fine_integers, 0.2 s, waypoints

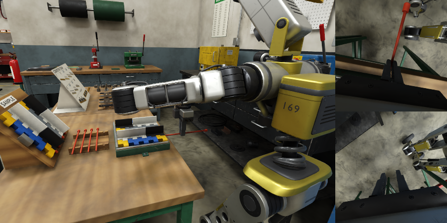R 291 -215 153, 0 0 -100, -91 41 0, 28. L 288 221 43, 0 1 -100, -99 14 0, 5. Base. Camera -355 612 412, 85 -41 -34, -43 -90 2
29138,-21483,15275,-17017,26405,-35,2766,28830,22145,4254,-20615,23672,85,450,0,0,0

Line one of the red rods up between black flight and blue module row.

29037,-21469,15301,-17025,26440,-36,2766,28990,23400,4054,-20724,23580,91,18,19,12,1
